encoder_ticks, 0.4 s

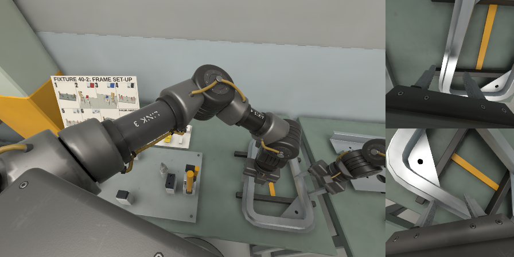R joints 69 40 -90 71 -67 10 -31, 534 -297 51, -11 35 -93, 51 83 25, 66. L joints 87 -18 -119 73 -63 5 8, 453 -93 87, 0 0 -100, 7 -100 0, 66. Torso joints 828. Base. Head 22 50. Camera 122 29 719, 60 24 -77, 38 -93 0
2829,2501,1022,2857,1285,2163,1695,66,3033,1838,698,2878,1335,2101,2134,66,828,0,0,2048,2299,2616

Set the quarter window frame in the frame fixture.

2931,2374,891,2775,1275,2117,1439,66,3033,1838,697,2878,1335,2101,2134,66,828,0,0,2048,2298,2616
